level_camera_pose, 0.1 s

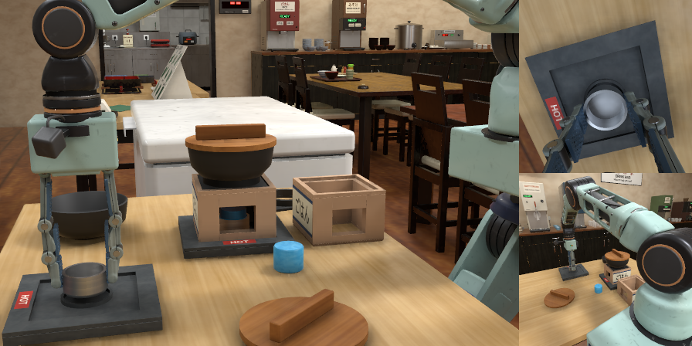R -214 275 716, 0 100 0, 97 0 23, 50. Base. Camera 332, 0 22 98, 100 1 0
R447569429500600500597500523050 B500500500

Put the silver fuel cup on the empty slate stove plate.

R447570429500600500597500523042
